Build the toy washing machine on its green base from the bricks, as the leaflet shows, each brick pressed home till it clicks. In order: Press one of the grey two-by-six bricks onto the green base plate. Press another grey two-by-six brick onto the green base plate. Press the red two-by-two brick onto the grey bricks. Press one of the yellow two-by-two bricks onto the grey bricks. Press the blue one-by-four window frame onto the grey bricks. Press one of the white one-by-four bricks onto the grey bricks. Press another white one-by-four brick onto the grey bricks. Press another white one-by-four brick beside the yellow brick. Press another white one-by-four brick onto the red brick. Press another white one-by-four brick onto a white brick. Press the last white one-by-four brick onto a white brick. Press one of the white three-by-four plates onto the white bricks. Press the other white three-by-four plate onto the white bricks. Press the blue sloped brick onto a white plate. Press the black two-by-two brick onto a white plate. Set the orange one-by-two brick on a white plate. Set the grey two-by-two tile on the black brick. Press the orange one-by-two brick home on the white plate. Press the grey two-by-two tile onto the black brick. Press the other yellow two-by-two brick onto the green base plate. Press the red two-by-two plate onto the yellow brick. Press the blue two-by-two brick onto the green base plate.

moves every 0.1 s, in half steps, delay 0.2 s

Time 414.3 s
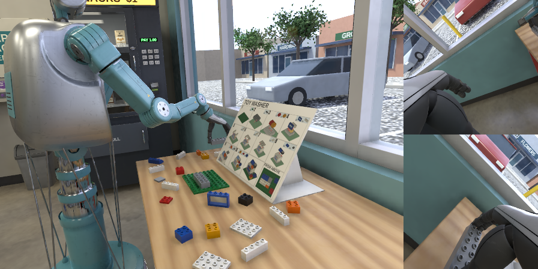C513 R515578544501600500593499537090t515496624i521601625m504601625e455534467 L420534577500600500426500433096t515512623i521394624m504394625e358542552

R443498410498448502500
R451500407498448502500
R467500401500448502500
R480500398500450502500t500530501i500480503m500491501
R494498394500450502500
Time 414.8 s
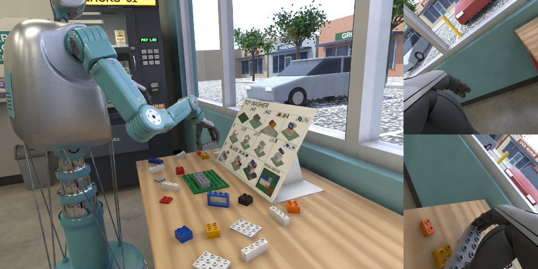C513 R499577521501600500566499575090t515496624i521601625m504601625e455530432 L420534577500600500426500433096t515512623i521394624m504394625e358542552

R504498393500450502500
R510498394500450502500
R514498394498450502500
R516498392498450500500
R516500392500450500500
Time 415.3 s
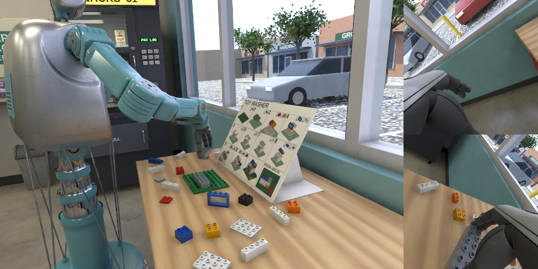C513 R498577493500600500524500597090t514496624i522601625m504601626e463503408 L420534577500600500426500433096t515512623i521394624m504394625e358542552

R516502395500452500500
R515506402500454500500
R511516418500460500500
R507530439500468500500
R506542467498482500500
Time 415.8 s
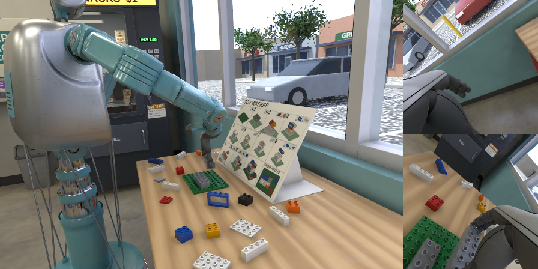C513 R501577469501600500484500599090t514496624i522601625m504601626e463494403 L420534577500600500426500433096t515512623i521394624m504394625e358542552

R505544487
R502528498
hold
R500502500
hold
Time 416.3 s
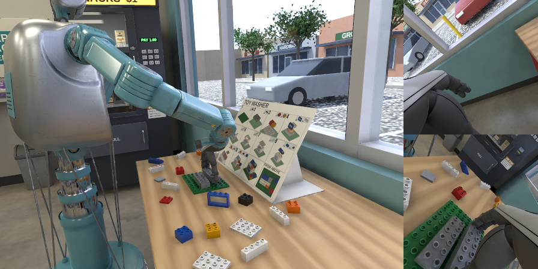C513 R502586460500600500469500595090t514496624i522601625m504601626e461503406 L420534577500600500426500433096t515512623i521394624m504394625e358542552

R500500498t502530500m500490500
R495502493500502502500
R491504489500504504500
R493506491
R498504496
R500506500t502528501i499481503
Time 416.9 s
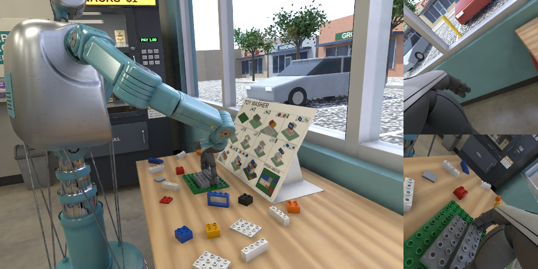C513 R501587459499600500471500596090t515496624i522601625m504601625e460503406 L420534577500600500426500433096t515512623i521394624m504394625e358542552

R500506500
hold
R500504500500500500500
hold
hold
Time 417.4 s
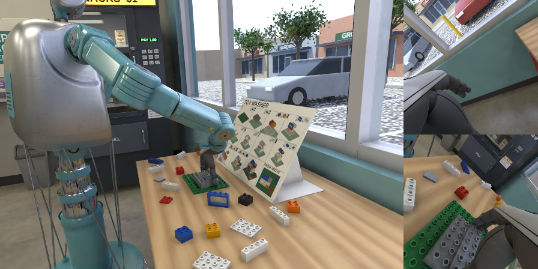C513 R501587459499600501471499596090t515496624i521601625m504601625e460503406 L420534577500600500426500433096t515512623i521394624m504394625e358542552

hold
R500506500t502527501i499482503m500492501
R500510500
hold
hold
R500506500t501520502i499487503m500493501
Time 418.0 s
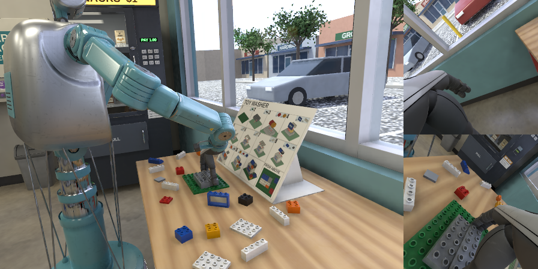C513 R501587459499600501471499596091t515496624i521602625m504601625e460504406 L420534577500600500426500433096t515512623i521394624m504394625e358542552

R500502500t500507501i500496501m500498500
R500502500t500499500i500501500m500501500
R500502500t500499500
Rt500499500i500501500m500502500
Rt500498500i500501500m500503500
Rt500494499i500502499m500503500
hold
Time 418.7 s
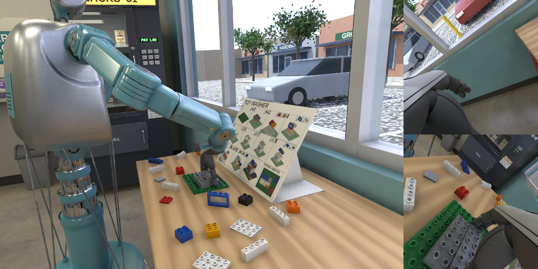C513 R501588459499600500471499596096t515493624i521605624m504604625e460504406 L420534577500600500426500433096t515512623i521394624m504394625e358542552

hold
R500500498i500503499
Rt500501500
R500496500
R500472500i500501500
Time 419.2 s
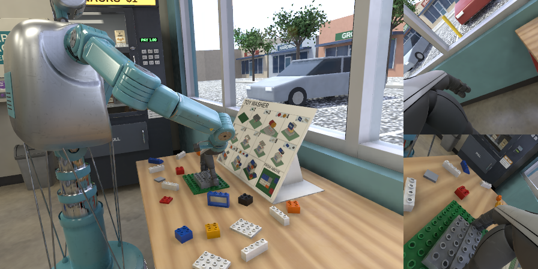C513 R501588459499600500471499596096t515487623i521605624m504606625e460503406 L420534577500600500426500433096t515512623i521394624m504394625e358542552

R500452500
R500464500
hold
hold
hold
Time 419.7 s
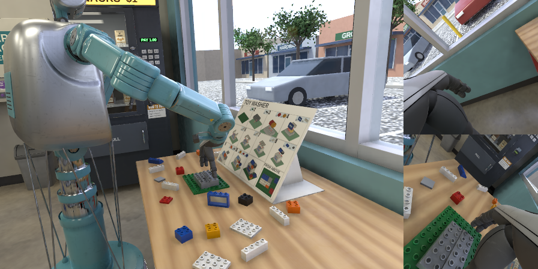C513 R501581459499600500471499596096t515488623i521606624m504606625e461498403 L420534577500600500426500433096t515512623i521394624m504394625e358542552

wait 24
Rt500509502i500492502m500496500
Rt500515502i500486502m500491500
Rt500517501i500485501m500488500
Rt500512500i500489500m500488500
Rt500510500i500491500m500488500
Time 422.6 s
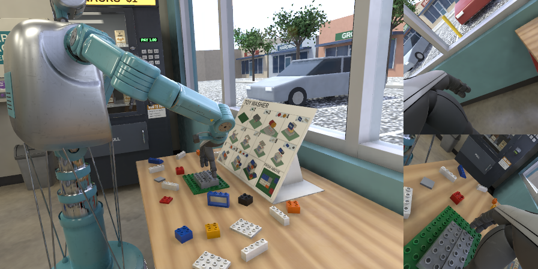C513 R501581459499600500471499596085t515498625i521596626m504600625e461498403 L420534577500600500426500433096t515512623i521394624m504394625e358542552

Rt500506500i500489500m500488500
Rt500507500m500489500
Ri500497500m500495500
Rt500499500i500500499m500499500
Rt501507499i500494499m500498499
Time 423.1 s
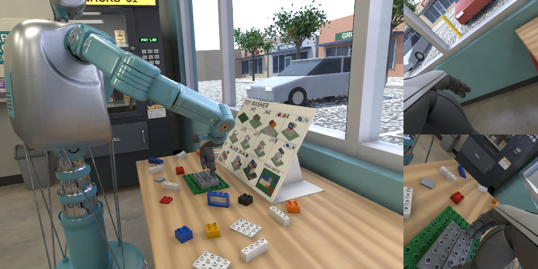C513 R501581459499600500471499596056t515511625i521581626m504584625e461498403 L420534577500600500426500433096t515512623i521394624m504394625e358542552

Rt500502500i500498500m500498500
Rt500506500i500496500m500497500
Rt500499500i500502500m500499500
R498504502500500498500
R498510502
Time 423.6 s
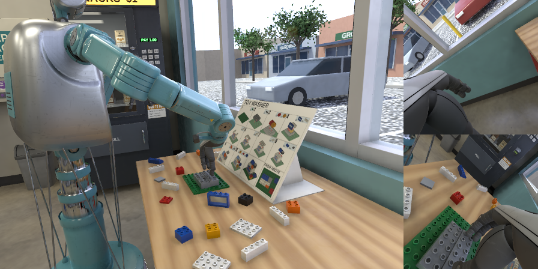C513 R501581459499600500471499596047t515516624i521577625m504579625e461498403 L420534577500600500426500433096t515512623i521394624m504394625e358542552

R498514500
R500516500
R500518502498500498500
R498520500496500498500
R498526498t500499500m500501501
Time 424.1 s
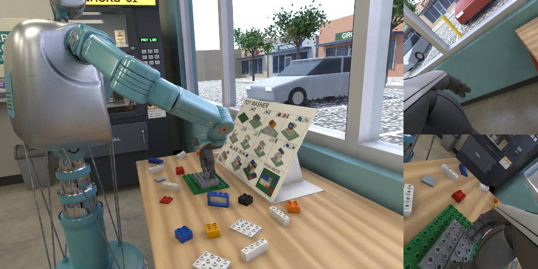C513 R501583459500600500471500596048t515515624i521578625m504579624e460500404 L420534577500600500426500433096t515512623i521394624m504394625e358542552

R498530498496500500500i500504501
Rt499498501m500503502
R497526494500500502500i500506501m500504502
R499526492511500505500m500505502
R497526492519500506500i499507501m499506503
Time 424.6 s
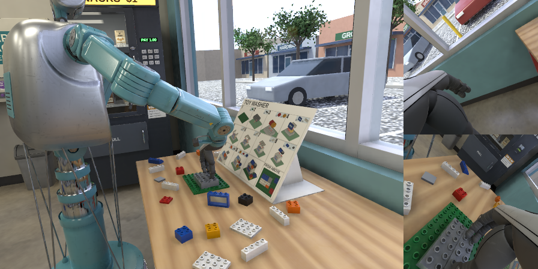C513 R501584460501600499470501596046t516515624i521575625m504576624e460501405 L419534577500600500426500433096t515512623i521394624m504394625e358542552

Ri499507501
Rt497498501
R496524498496500500500m500503500
R494520501492500499500t497497501
R496516500i500506500
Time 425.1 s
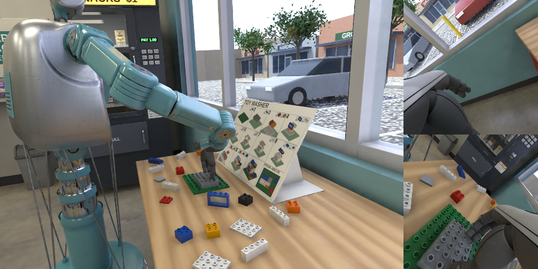C513 R501584459499600506470494595048t516516624i521579626m504580626e459503405 L419534577500600500426500433096t515512623i521394624m504394625e358542552

R496512498t497496500
R496508498i501507500
R496504498
R496498500i501507500
R496492500
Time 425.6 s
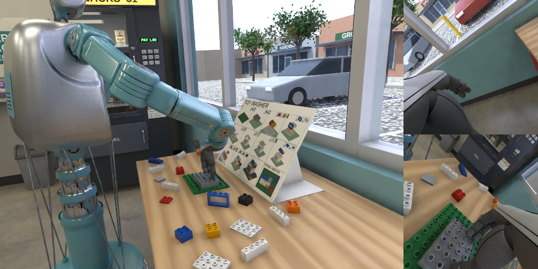C513 R501584459499600503471497596049t515515625i520578626m504580625e460502405 L420534577500600500426500433096t515512623i521394624m504394625e358542552

R498482500496500498500t499495499m500501500
R500478500494500499500t500497499i500499499m500498499
Rt502501499i500495499m500497499
R500496500t502503500i500495500
hold
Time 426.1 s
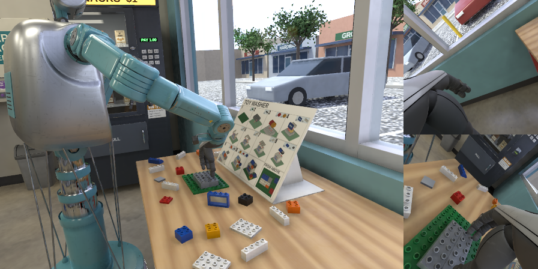C513 R501580459500600500471500596056t513511624i521584625m504581626e460497403 L420534577500600500426500433096t515512623i521394624m504394625e358542552

hold
R486492498500510500500t500503500i500497500m500498500e498470484
R471486495500522500500t500505500i500496500e489454471
R455488495500532500500t500501500i500498500e467462461
R449494494500538500500t500505500i500496500m500498500e447480458
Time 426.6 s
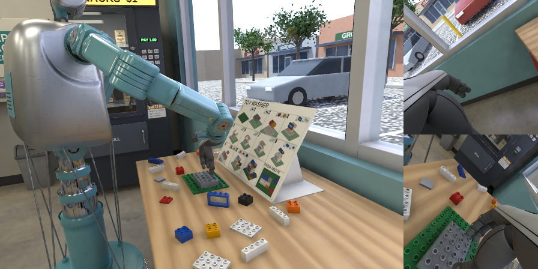C513 R499579458500600500476500597048t515515624i521579625m504579625e459492400 L420534577500600500426500433096t515512623i521394624m504394625e359542552

R436500489500548500500t500499500i500501500m500499500e424490452
R422500485500560500500i500501500e396500450
R416500489500566502500e380514457
R422498503502564502500e365544477
R429500516502560500500e345574502
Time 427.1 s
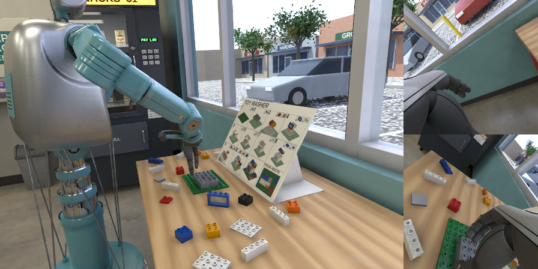C513 R482578456500600499520501598045t515517624i521577626m504577625e437490388 L420534577500600500426500433096t515512623i521394624m504394625e358542552

R453500544500564500500e342618544
R478502573498570500500e358652597
R500504589498574500500e395652635
R510506589498574500500e434626646
R513508581500566498500e468592628
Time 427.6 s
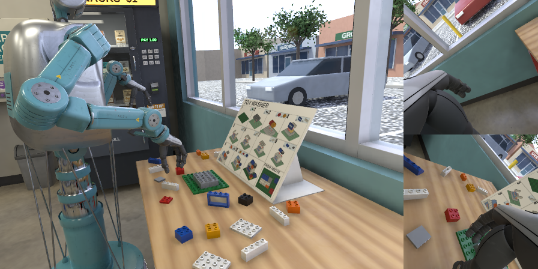C513 R469578465499600500567500574046t515516624i521577625m504577625e405514396 L420534577500600500426500433096t515512623i521394624m504394625e358542552

R512512569500556498500e491562602
R510518549500542500500e504538570
R506520534500528500500e507522543
R502516516498514500500e506510519
Re503504506
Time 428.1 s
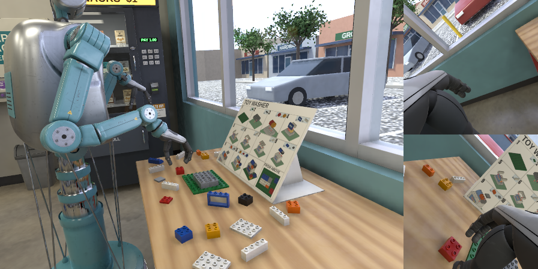C513 R472581485499600501597501524046t515516624i521577625m504577625e397537429 L420534577500600500426500433096t515512623i521394624m504394625e358542552

R500502500500500498500
hold
R500500500500500500500
hold
hold
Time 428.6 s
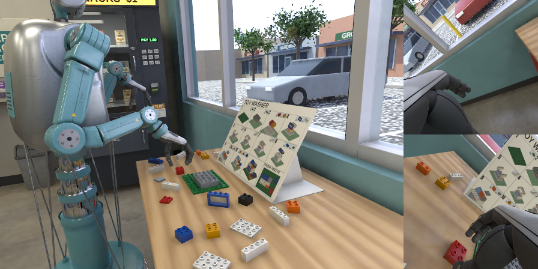C513 R472583487500600500598500520046t515516624i521577625m504577625e397538430 L420534577500600500426500433096t515512623i521394624m504394625e358542552

R500514500e513498486
R500526500e523496475
R502530500e524496477
R502528502500498500500e517496486
R500518502e507498493
Re502500498
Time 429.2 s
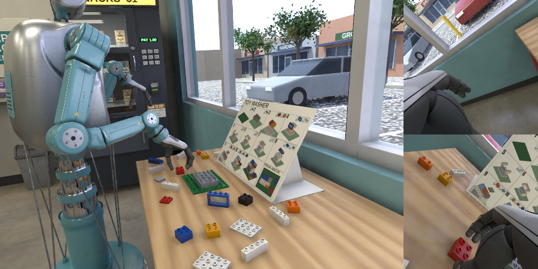C513 R472588487500600500598500521046t515516624i521577625m504577625e400537426 L420534577500600500426500433096t515512623i521394624m504394625e358542552

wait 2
Rt500503500i500497500m500497500 L500500500
Rt500508500i500491500m500492500
Rt500512500i500488500m500488500
Rt500505500i500495500m500496500
Rt501509498i500494498m500497499
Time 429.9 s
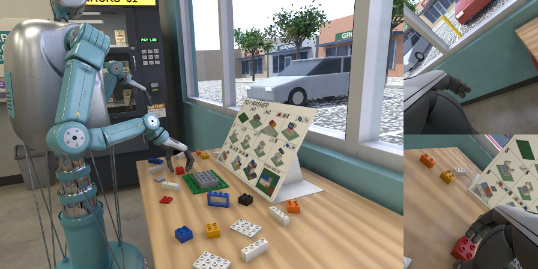C513 R472589487500600500598500521037t515521624i521572626m504572625e401537425 L420534577500600500426500433096t515512623i521394624m504394625e358542552

Rt502521493i499487495m500494497
Rt504534487i499478492m501489496
Rt504533487i499478492m501488496
R500496500i499477492m501488496
R500472498t503533487e514496484
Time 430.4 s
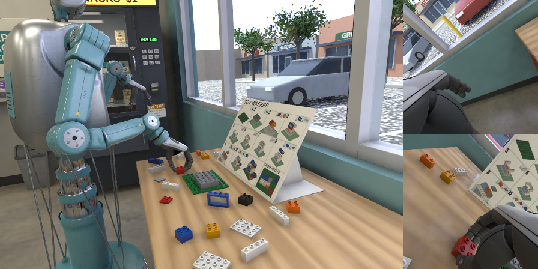C513 R472589487500600500598500521026t515527623i521568625m504568625e401537425 L420534577500600500426500433096t515512623i521394624m504394625e358542552

R505446493t503532487e524492477
R523442471500496500500t503531488i500478493e530486464
R542450447500494500500t503529489i500480494m500490497e538476449
R555468431500494500500t503527490i499481494
R562484424500494500500t503526491i498483494m500491497
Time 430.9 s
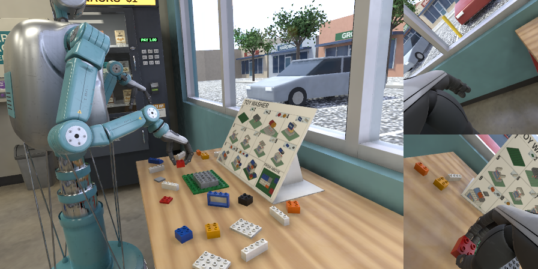C513 R476579483500600500597500523025t515527624i522567625m505568625e408534418 L420534577500600500426500433096t515512623i521394624m504394625e358542552

R563494420500494500500t503524492i499484495
R562498423500494500500t502522493i500485495m500492497
R558502429500494500500t502521493
R551508436t502521494i499486496
R535520456500498498500t502520494i499487496m500493498
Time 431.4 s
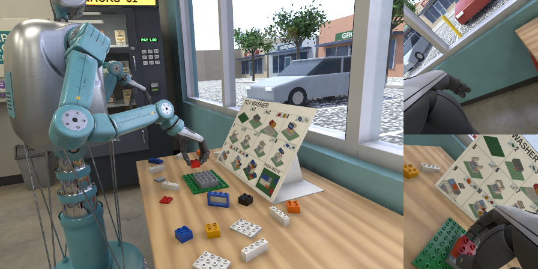C513 R490576465500600500596500528026t515527624i522567625m504568625e416525405 L420534577500600500426500433096t515512623i521394624m504394625e358542552

R519528474500498498500t503523493i499486496
R507520489i499485495m500492497
Rt503525492i499484495
Rm500491497
hold
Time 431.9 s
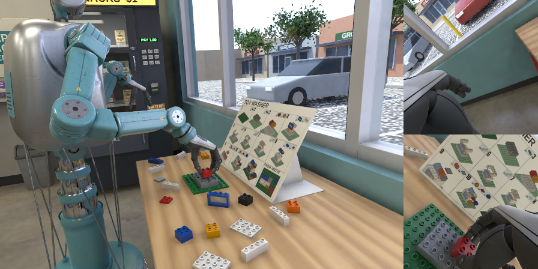C513 R499580454500600500595500531026t515526624i521567625m504568625e420520401 L420534577500600500426500433096t515512623i521394624m504394625e358542552

hold
hold
R500502498498498502500
R500506498
R500508498
R500510500
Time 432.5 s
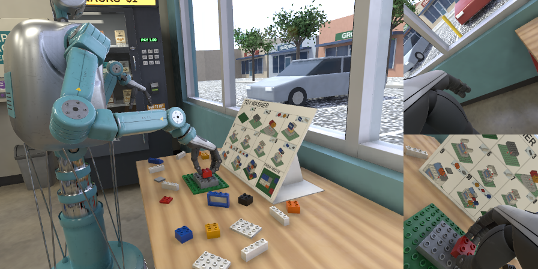C513 R498580454500600500595500531026t515526624i521567625m504567625e420520401 L420534577500600500426500433096t515512623i521394624m504394625e358542552

R500508500
R500506500
hold
hold
R502504500
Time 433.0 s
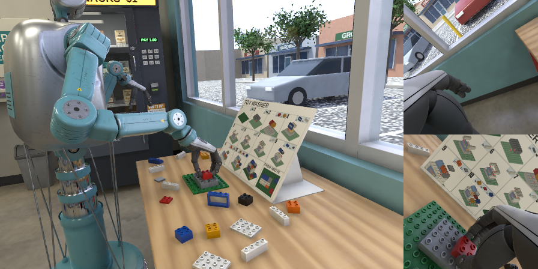C513 R498582454500600500595501531026t515526624i521567625m504567625e420521401 L420534577500600500426500433096t515512623i521394624m504394625e358542552

R504504500
hold
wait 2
R502508500
R502512500
R500516498
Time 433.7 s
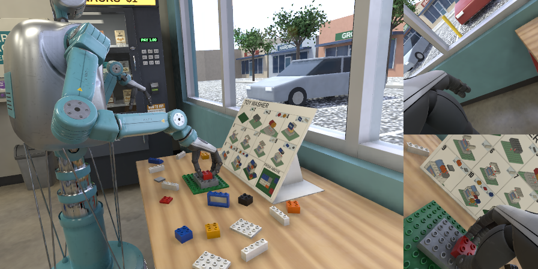C513 R499582454499600500595501531026t515526624i521567625m504567625e421521401 L420534577500600500426500433096t515512623i521394624m504394625e358542552

R500520498
R500520498
R500522498t502526491
Rt503527491i499484495
Ri499484495
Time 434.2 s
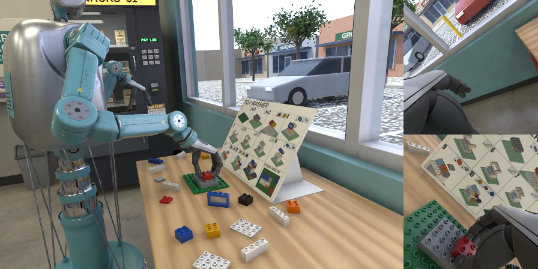C513 R499583454500600500595500531025t515526624i521566625m504567624e420521402 L420534577500600500426500433096t515512623i521394624m504394625e358542552

Rt503529490i500483495
hold
Rt502523493i500487496m501494498
R498518498t500508499i499496499m500498500
R498514498t500499500i499501500m500501500
R498512498t500499500i499502500m500502500
R498508498t500498500i500502500m500502500
R498504498t500498500i500503500m500503500
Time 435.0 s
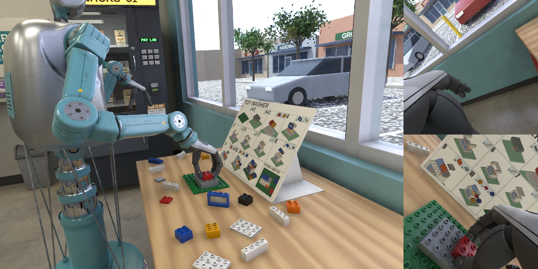C513 R499584454500600500595500531029t515523624i520567624m504568624e421522402 L420534577500600500426500433096t515512623i521394624m504394625e358542552

R500502498t500494500i500507501m500506500
R500500498t501492500i500511501m500508500
R500496498i500512501m500507501
R500474500498498500500t501497501i501511501
R501450506500494500500i501503500
R499450524500482500500t500501500i500498500
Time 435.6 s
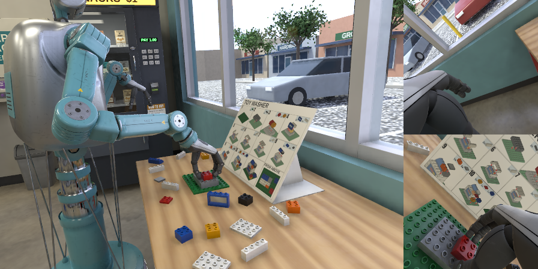C513 R499583454499600499595501531046t515516624i521578625m504576625e421520401 L420534577500600500426500433096t515512623i521394624m504394625e358542552

R499464544500468500500e548468482
R500482570500456500500e569470490
R500496591500446502500i500499500e585476504
R500504603500440502500e597480519
R498508607502438500500e602480531
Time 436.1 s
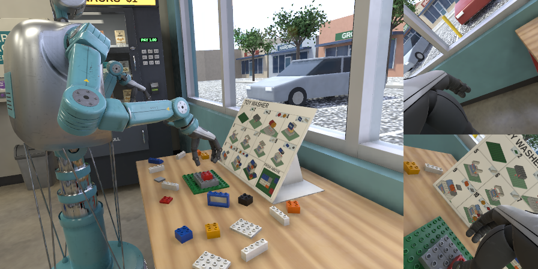C513 R499573466500600499583501556046t515516624i521578625m504577625e435513398 L420534577500600500426500433096t515512623i521394624m504394625e358542552

R498510607502438500500e598488545
R500512605502436502500e585502561
R502512606502436502500
R500512607502438500500
R500512609502438500500
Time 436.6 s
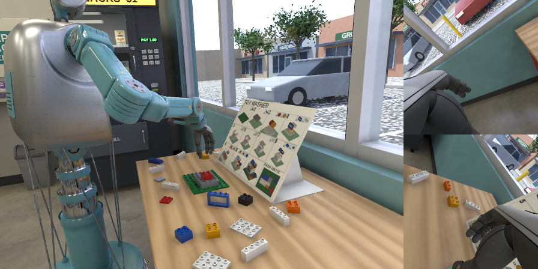C513 R498576494500600498539502592046t515516624i521578625m504577625e459513412 L420534577500600500426500433096t515512623i521394624m504394625e358542552

R500512607502438502500
R499512595502444502500
R499514581502452500500
R499518559502466500500
R498522536500478500500
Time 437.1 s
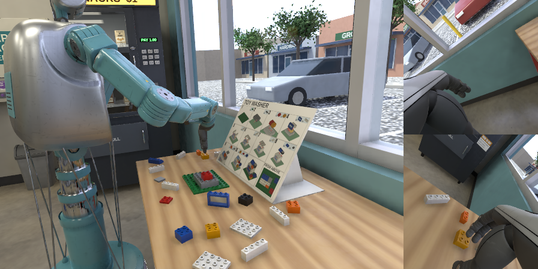C513 R498579518499600499490501600046t515516624i521578625m504577625e468520435 L420534577500600500426500433096t515512623i521394624m504394625e358542552

R498516516500490498500
R501506506
hold
hold
R500514498
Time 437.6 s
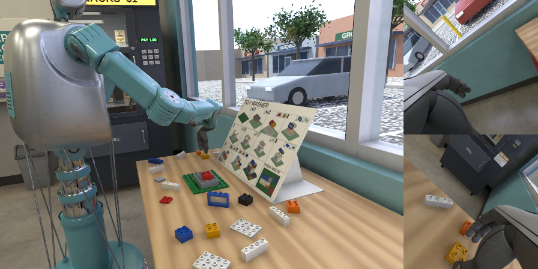C513 R498583528500600499472500596046t515516624i521578625m504577625e469522447 L420534577500600500426500433096t515512623i521394624m504394625e358542552

R500526498
R500530500502500500500
R500526502
R500516500
hold
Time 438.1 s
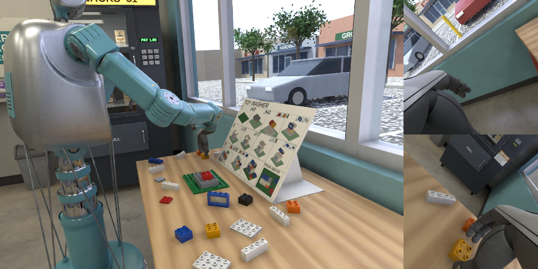C513 R498587528500600500472500596046t515516624i521578625m504577625e468523448 L420534577500600500426500433096t515512623i521394624m504394625e358542552

hold
hold
Rt500505500i500495500m500494500
Rt500511500i500489500m500489500
Rt500511500i500488500m500488500
Rt500509500i500495500m500495500
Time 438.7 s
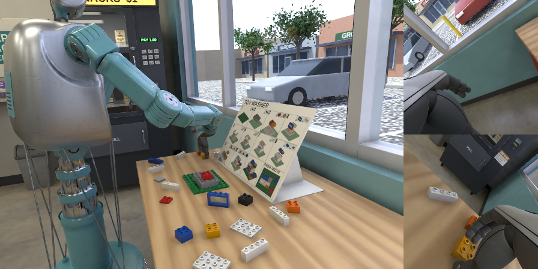C513 R498589528500600500472500596037t516520624i521573625m504572625e468524449 L420534577500600500426500433096t515512623i521394624m504394625e358542552

Rt500498500i500498500
Rt501512497i500492498m500496498
Rt502525492i499483495m501491496
Rt503533487i499479492m501488495
R500484500t503531489
R500456500500502500500i500479493m500488496
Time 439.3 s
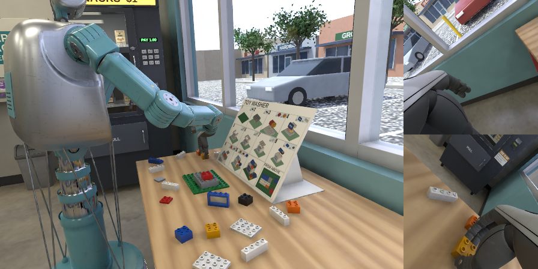C513 R498589527500600500472500596026t516526624i521567625m504567625e468524449 L420534577500600500426500433096t515512623i521394624m504394625e358542552

R501442488500512500500
R499452472500526502500t502529490i499481494m500489497
R500466448500540502500t502526491i499483494m500490497
R497476424500552500500t502523492i499485495m500491497
R495480406500562500500t501521494i500487496m500492497
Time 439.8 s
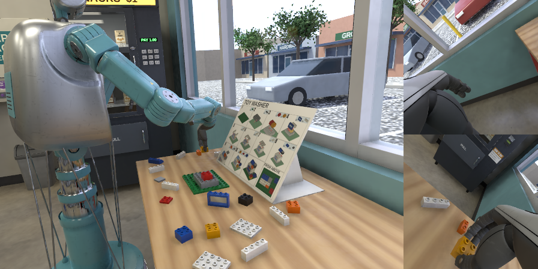C513 R498579523500600500485500599025t516526624i521566625m504566625e468520437 L420534577500600500426500433096t515512623i521394624m504394625e358542552

R494484396500568502500t501519495i499488497m500493498e457464388
R496486392500572502500t501518495i499489497e446464397
R496488392500572502500e437470409
R494488392500572500500e423482424
R495490390500572500500e407500440
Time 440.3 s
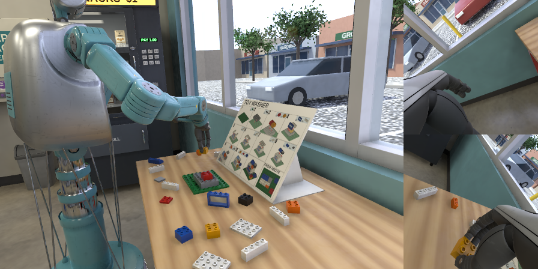C513 R497574497500600500544500590026t516525624i521567625m504566626e456511408 L420534577500600500426500433096t515512623i521394624m504394625e358542552

R498492392500570500500t501519494i500488496m501493497
R498496398498566500500t501520494i500487496
R498508416496558502500
R497524440498548502500t502522493i499486496m500492497
R498540464498532500500t502524493
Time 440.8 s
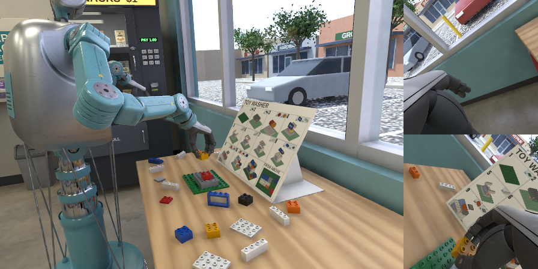C513 R496571470500600501588499548026t515525624i521566625m504566625e432514398 L420534577500600500426500433096t515512623i521394624m504394625e358542552

R498552484498514500500m500491497
R500544496i499485495
hold
R498506500t502522493
hold
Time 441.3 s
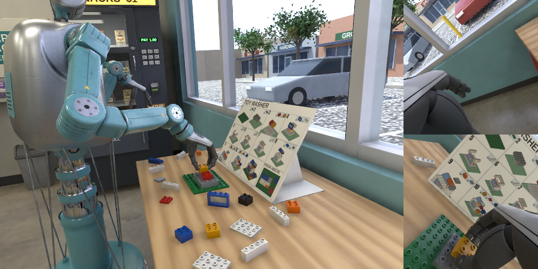C513 R496581463500600500595500530026t515526624i520566625m504566625e425520401 L420534577500600500426500433096t515512623i521394624m504394625e358542552

R500500500i500486496
R502500498500498500500
R504502496500496500500
R503504494500494500500
R502506496
